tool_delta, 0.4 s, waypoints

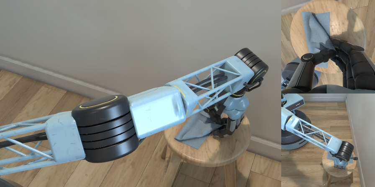R 219 1000 794, -17 98 12, 80 21 -57, 0, tips 0 10 161, 30 19 178, 0 24 179, -30 18 178. Camera 1480, -2 73 68, 100 3 0

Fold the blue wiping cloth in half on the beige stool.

R500489484497500500500t500510491i500500500m500486495r500500500
